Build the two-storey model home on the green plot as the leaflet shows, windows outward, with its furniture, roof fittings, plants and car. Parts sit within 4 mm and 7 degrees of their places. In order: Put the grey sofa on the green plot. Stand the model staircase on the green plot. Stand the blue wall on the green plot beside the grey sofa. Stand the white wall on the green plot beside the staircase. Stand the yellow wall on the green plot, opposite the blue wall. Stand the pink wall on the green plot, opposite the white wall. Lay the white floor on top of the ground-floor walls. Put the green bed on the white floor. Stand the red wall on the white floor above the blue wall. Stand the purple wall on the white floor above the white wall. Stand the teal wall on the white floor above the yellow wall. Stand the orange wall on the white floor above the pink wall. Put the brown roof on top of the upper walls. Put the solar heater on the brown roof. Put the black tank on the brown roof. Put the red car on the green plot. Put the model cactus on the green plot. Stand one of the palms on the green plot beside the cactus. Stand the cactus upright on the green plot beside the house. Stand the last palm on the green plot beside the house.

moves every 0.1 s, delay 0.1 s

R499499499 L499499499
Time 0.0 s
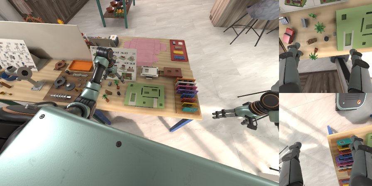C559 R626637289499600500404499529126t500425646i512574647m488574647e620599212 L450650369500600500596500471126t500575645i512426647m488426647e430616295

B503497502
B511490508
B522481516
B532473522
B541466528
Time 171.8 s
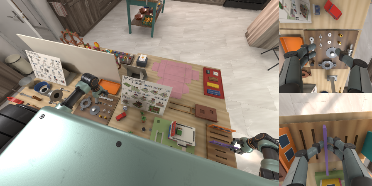C559 R669705259499600494471494405003t500490645i512510647m488510646e614607223 L429671338500600500466500406050t500534645i512467647m488467647e395611265

Rm500486494
R500497499
R500492499
R499482499
R490479505500491500500
R476482514501475501500
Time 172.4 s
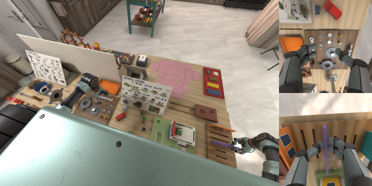C559 R669702259499600494471494405002t500490645i512510646m488510646e614606219 L429671338500600500466500406050t500534645i512467647m488467647e395611265

R465487521502464502500
R462491524502459502500
R461493525502457502500
R461493524502456501500
R462494523502457501500
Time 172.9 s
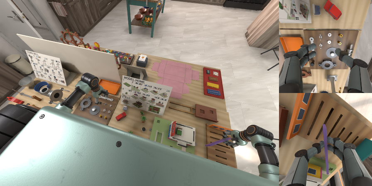C559 R652696270500600496535496406002t500490645i512510646m488510646e610609210 L429671338500600500466500406050t500534645i512467647m488467647e395611265

R463494522502458501500
R465494520502461500500
R470495517502468500500
R477497514501476500500
R485497509500484500500
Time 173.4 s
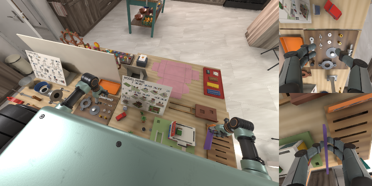C559 R633693281502600500589499455002t500490645i512510646m488510646e602616210 L429671338500600500466500406050t500534645i512467647m488467647e395611265

R492497505500490500500
R497498501
hold
hold
hold
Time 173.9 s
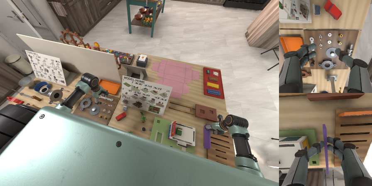C559 R629692284502600501596499471002t500490645i512510646m488510646e599618212 L429671338500600500466500406050t500534645i512467647m488467647e395611265

B499500500
B491504500
B478511500
B467518500
B464519500
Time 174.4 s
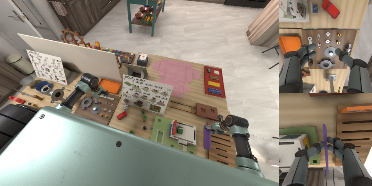C559 R627693282501600500596499471002t500490645i512510646m488510646e598617210 L428671336499600499467499406050t500534645i512467647m488467647e394611264

B470515500
B483509500
hold
hold
R506505507
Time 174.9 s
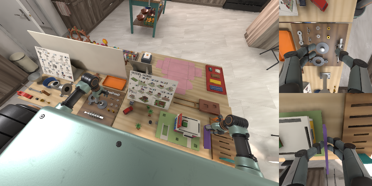C559 R630691285502600501596498470002t500490645i512510646m488510646e601618214 L430671339500600500466500406050t500534645i512467647m488467647e398612268

hold
hold
hold
hold
hold
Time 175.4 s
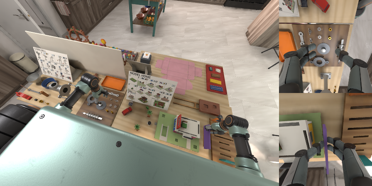C559 R629692284502600501596498471002t500490645i512510646m488510646e600618212 L429671338500600500466500406050t500534645i512467647m488467647e396611266

hold
R501490502500499500500
R496477502500495500500
R485467507501484500500
R474464515501472499500
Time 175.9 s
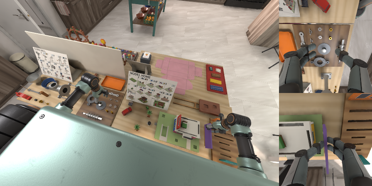C559 R627686285502600501597498476002t500490645i512510646m488510646e599617210 L429671337500600500466500406050t500534645i512467647m488467647e395611265

R466472522501462499500
R464483526501458499500 L499500500
R463489528501456498500
R462491527501456498500
R462493525501455498500
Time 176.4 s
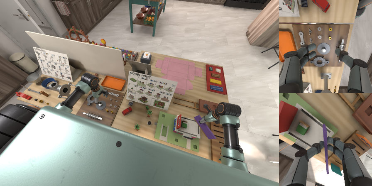C559 R609675298502600505587495548002t500490645i512510646m488510646e590623218 L429671338500600500466500406050t500534645i512467647m488467647e395611265

R464495524501457497500
R468499520501462497500
R472503516500468498500
R481508510500478499500
R490510506501488499500
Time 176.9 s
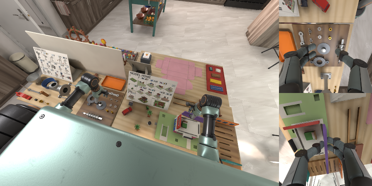C559 R593675310502600507536492593002t500490645i512510646m488510646e570628230 L429671337500600500466500406050t500534645i512467647m488467647e396611265

R497508502501494499500m500485493
R499504499
hold
R500500499
R500500499
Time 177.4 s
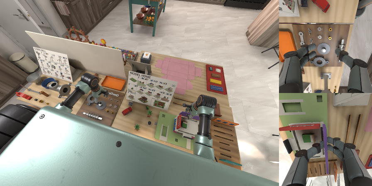C559 R591678311502600509528491596002t500490645i512510646m488510646e566628231 L429671337500600500466500406050t500534645i512467647m488467647e395611265

R500500498
hold
hold
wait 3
R501499498
hold
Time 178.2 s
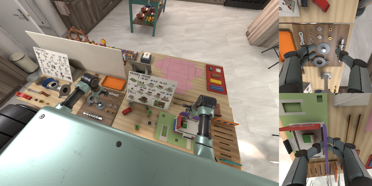C559 R591678311502600509528491595002t500490645i512510646m488510646e566628231 L429671337500600500466500406050t500534645i512467647m488467647e395611265

hold
hold
R499499496499501501500
R498500494499501502500
R498500495
R500500496
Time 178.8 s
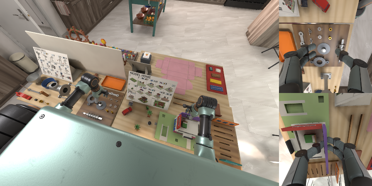C559 R590679309500600507529493595002t500490645i512510646m488510646e567628230 L429671337500600500466500406050t500534645i512467647m488467647e395611265

R500500497500501500500
hold
hold
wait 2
R500500499
R499500500500499500500
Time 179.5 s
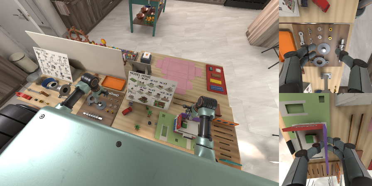C559 R590679309500600507530493595002t500490645i512510646m488510646e567628229 L429671337500600500466500406050t500534645i512467647m488467647e395611265

R499501500
R499503499
R500505499
R501505498
R502502498
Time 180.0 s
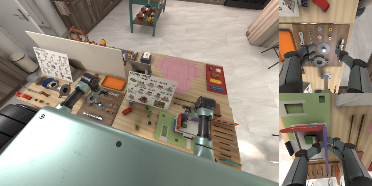C559 R590681309500600507530493595002t500490645i512510646m488510646e566628230 L429671337500600500466500406050t500534645i512467647m488467647e395611265

R503501498
R501502499500500498500
R499503499499500496500
R497504499499500497500
R497504500500500498500
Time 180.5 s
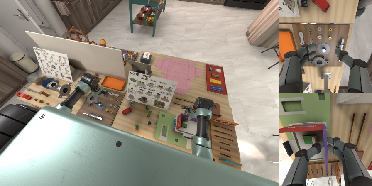C559 R590683309504600506529493595002t500490645i512510646m488510646e565628230 L429671337500600500466500406050t500534645i512467647m488467647e395611265

R497504500500500498500
R498502500
R499500500
hold
R501500499
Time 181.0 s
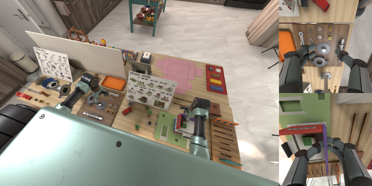C559 R589684309506600506529492595002t500490645i512510646m488510646e562628231 L429671338500600500466500406050t500534645i512467647m488467647e395611265

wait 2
R500500499t500516492i500487495m500486494
Rt500507497i500494498m500494498
R500501499t500499500i500501500m500501500
R500501499t500498500i500502500m500502500
Rt500497500i500503500m500503500
R500500499t500497500i500504500m500504500
R500498499t500492500i500507500m500507500
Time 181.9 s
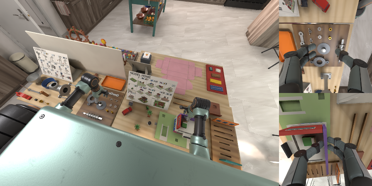C559 R589685309506600506529492595007t500488645i512512647m488512647e562628231 L429671338500600500466500406050t500534645i512467647m488467647e395611265

R500495498
R500487498t500495500
R502479496
R512475485
R524478472
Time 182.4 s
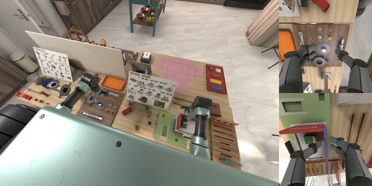C559 R589679309506600506529492595021t500480645i512518647m488519647e563628230 L429671337500600500466500406050t500534645i512467647m488467647e395611265

R534492462
R540507457500500501500
R542514453
R542514453500500501500
R543512453
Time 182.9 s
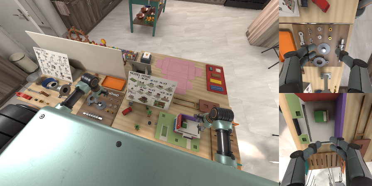C559 R606678289505600506529492595021t500480645i512519647m488519647e585624209 L429671338500600500466500406050t500534645i512467647m488467647e395611265

R542509455500500501500
R541511453
R540513454500500501500
R539514455
R541513455
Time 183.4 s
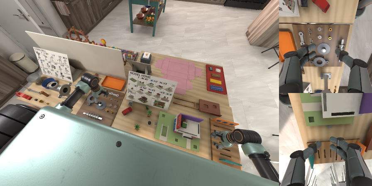C559 R629685265504600506529493595021t500480645i512519647m488519647e611601189 L429671338500600500466500406050t500534645i512467647m488467647e395611265

R540512456500500501500
R537511459
R532510463
R526508467
R518506476500499500500
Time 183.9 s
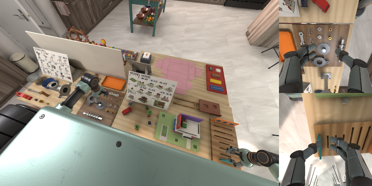C559 R650692242502600506529494595021t500480645i512519647m488519647e621584184 L429671338500600500466500406050t500534645i512467647m488467647e395611265

R513504483
R508502490500500500500
R503500496
R501499499
hold
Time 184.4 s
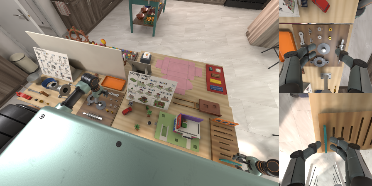C559 R657694234502600506529494596021t500480645i512519647m488519647e621582184 L429671338500600500466500406050t500534645i512467647m488467647e395611265

R500499500
hold
R499500499
hold
hold
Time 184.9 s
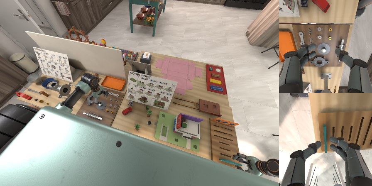C559 R657694234502600506529494596021t500480645i512519647m488519647e621583184 L429671338500600500466500406050t500534645i512467647m488467647e395611265

hold
hold
hold
R499498500
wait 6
R498507500
R498516500
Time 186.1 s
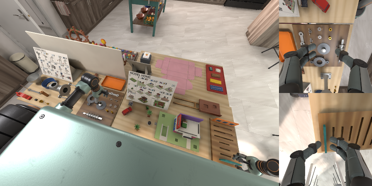C559 R657694234502600506529494596021t500480645i512519647m488519647e621583184 L429671338500600500466500406050t500534645i512467647m488467647e395611265

R498519500
R499518500
R499515499
R499511499
R499506499
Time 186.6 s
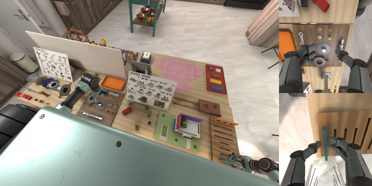C559 R657703235502600506529494596021t500480645i512519647m488519647e615595186 L429671338500600500466500406050t500534645i512467647m488467647e395611265

R499503499
R500501500
hold
hold
hold
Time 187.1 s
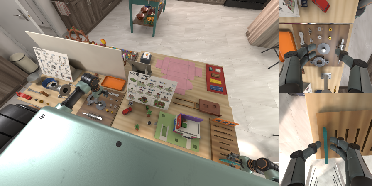C559 R657706235502600506529494596021t500480645i512519647m488519647e613597187 L429671338500600500466500406050t500534645i512467647m488467647e395611265

hold
Rt500505500i500495500m500495500
hold
Ri500495500m500495500
Rt500505500i500494500m500495500
Rt500505500i500494500m500495500
Ri500494500m500495500
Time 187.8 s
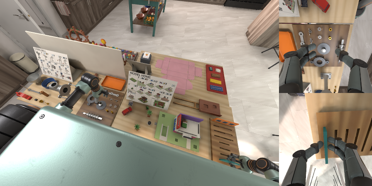C559 R657706235502600506529494596009t500486645i512512647m488513647e613597187 L429671338500600500466500406050t500534645i512467647m488467647e395611265

Rt500505500i500494500m500495500
Rt500499500i500499499m500497500
Rt500507497i500494497m500495498
R499499499t500513494i500490495m500491496
R498493500t500519491i500486494m500488494
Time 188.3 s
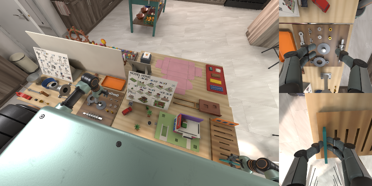C559 R657705235502600506529494596004t500488646i512509647m488509647e614597187 L429671338500600500466500406050t500534645i512467647m488467647e395611265

R498483502501498500500
R489477512501489500500i500486494m500487494
R474475527501474500500
R464475537502464499500
R462476539503460499500
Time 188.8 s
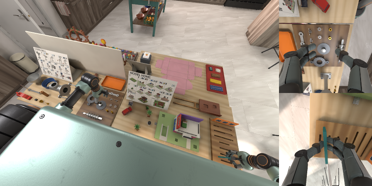C559 R649696243501600508503492600002t500490645i512509647m488509647e617590185 L429671338500600500466500406050t500534645i512467647m488467647e395612266

R461477539502459498500
R460479540503459498500
R460479541503459498500
R460479541503460497500
R461480539504463497500
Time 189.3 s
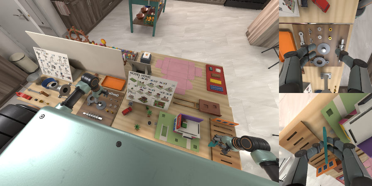C559 R628684266497599512432490572002t500490645i512509647m488509647e615595186 L429671338500600500466500406050t500534645i512467647m488467647e395612265

R465482535503467497500
R473487526502474498500
R481494517502481499500
R489500508502489499500
R494502503501495499500
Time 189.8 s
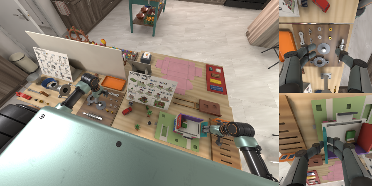C559 R613678281495599514405491530002t500490645i512509647m488509647e604610194 L429671338500600500466500406050t500534645i512467647m488467647e396611265

hold
R500500500
R500500500
R500500500
R500500499
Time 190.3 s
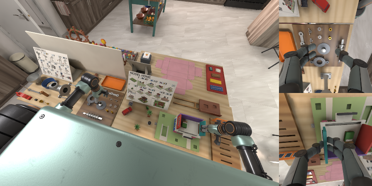C559 R612679282495599515404491528002t500490645i512509647m488509647e601612195 L429671338500600500466500406050t500534645i512467647m488467647e395611265

hold
hold
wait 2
R502501502500500499500
R503502504499500498500
hold
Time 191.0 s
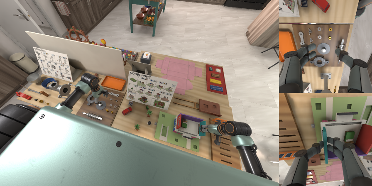C559 R613679282496599515404492528002t500490645i512509647m488509647e601612195 L429671338500600500466500406050t500534645i512467647m488467647e395611265

R500500500
R500500499
hold
hold
hold
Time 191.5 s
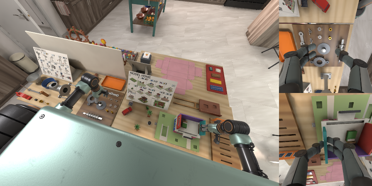C559 R613680283497599514404493528002t500490645i512509647m488509647e600614197 L429671338500600500466500406050t500534645i512467647m488467647e395611265

hold
R500501499
R500502499501501499500
R499503498
R499504498
R500504498
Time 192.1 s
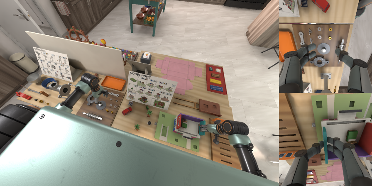C559 R613681283498599514404493529002t500490645i512509647m488509647e599614196 L429671338500600500466500406050t500534645i512467647m488467647e395611265

R500503498
R499501496
R499501497497500501500
R500501500494500502500
R501502504493500502500
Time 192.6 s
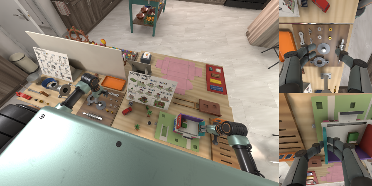C559 R613683282497599513404493529002t500490645i512509647m488509646e598615197 L429671338500600500466500406050t500534645i512467647m488467647e395611265

R502503504495500501500
R501503504496500501500
R500501503497500501500
hold
R500499499
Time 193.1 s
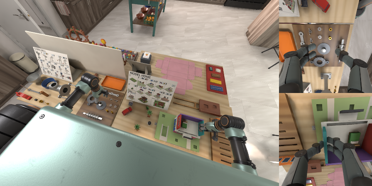C559 R614684284494600504405493529002t500490645i512509647m488509647e595619205 L429671338500600500466500406050t500534645i512467647m488467647e395611265

hold
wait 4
R501500499
hold
Ri500487495m500487494
hold
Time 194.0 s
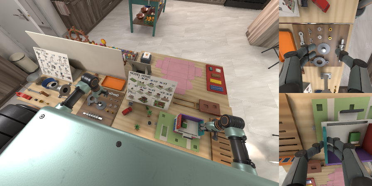C559 R614684284494600504405493529002t500490645i512509647m488509647e595619206 L429671338500600500466500406050t500534645i512467647m488467647e395611265

hold
Rt500510496i500493497m500492497
Rt500501500i500499500m500499500
Rt500499500i500501500m500501500
R500501499t500497500i500503500m500503500
Rt500496499i500504499m500504499
R499500499500499500500t500493499i500508499m500507499
R499497499t500493500m500507500
R500494499500500500500
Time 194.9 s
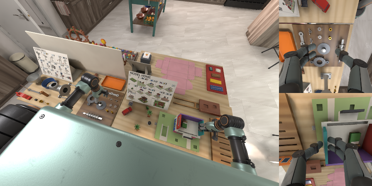C559 R614685284494600503404493529014t500483645i512515646m488515646e595619206 L429671338500600500466500406050t500534645i512467647m488467647e395611265

R501489499500501500500
R504484501500504500500
R518484508500515500500
R535486514499527500500
R543487516499533500500
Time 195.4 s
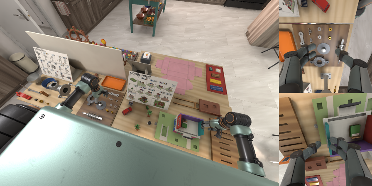C559 R620678287495600504410494544021t500480645i512519646m488519647e600617207 L429671338500600500466500406050t500534645i512467647m488467647e396611265

R545486515500534500500
R540488513500531500500
R532491511500525500500
R522494508500517499500
R514496505500511499500
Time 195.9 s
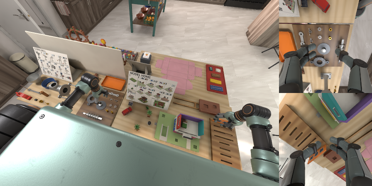C559 R640673294497600505446494584022t500480645i512519646m488519647e609611218 L429671337500600500466500406050t500534645i512467647m488467647e395611265

R507498502500506499500
hold
hold
R499499499
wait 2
R499501499 L500501499
